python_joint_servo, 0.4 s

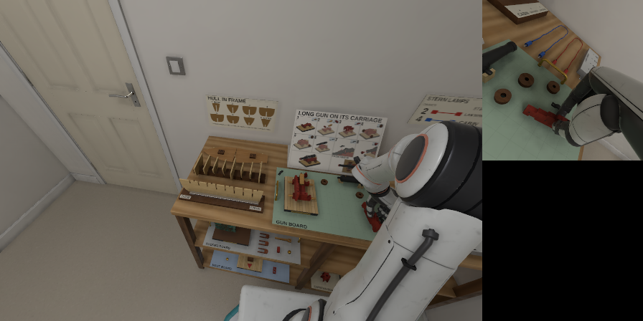R joints 23 19 120 -70 47 99, 502 -310 838, 0 0 -100, 2 -100 0, 0, tips 21 55 176, 23 80 177, 9 62 97, -14 57 86, -30 57 77. Torso joints 467. Base. Camera 23 166 1538, 71 9 -70, 13 -99 0
arm.servo_j([0.401, 0.326, 2.090, -1.230, 0.820, 1.733])
arm.gripper.move(0.000)
arm.move_thumb(0.021, 0.055, 0.176)
arm.move_index(0.023, 0.080, 0.177)
arm.move_middle(0.009, 0.062, 0.097)
arm.move_ring(-0.014, 0.057, 0.086)
arm.move_little(-0.030, 0.057, 0.077)
torso.move(0.467)
base.move(0.000, 0.000, 0.000)

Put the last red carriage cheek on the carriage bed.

arm.servo_j([0.402, 0.303, 2.087, -1.210, 0.835, 1.695])
arm.move_thumb(0.023, 0.073, 0.170)
arm.move_index(0.026, 0.063, 0.171)
arm.move_middle(0.009, 0.062, 0.091)
arm.move_ring(-0.015, 0.059, 0.080)
arm.move_little(-0.030, 0.058, 0.072)
